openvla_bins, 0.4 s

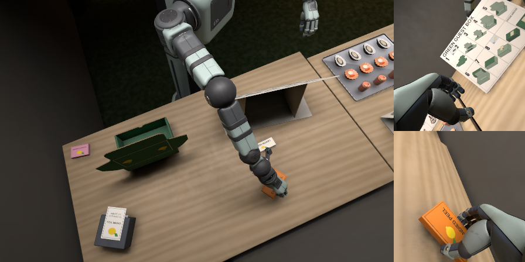R 313 221 867, 7 34 94, 82 51 -25, 50, tips 13 6 105, 18 68 105, 4 68 105, -11 68 102. L 476 -444 952, 10 58 81, -11 -80 59, 31, tips 12 -18 104, 18 -61 105, 3 -61 105, -11 -61 102. Base. Camera 1732, -6 -36 -93

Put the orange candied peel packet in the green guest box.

82 101 127 126 120 109 110 128 128 128 128 128 128 128 128 128 128 128 128 128 128 128 128 128 128 97 128 128 128 128 128 128 128 128 128 128 128 128 128 128 128
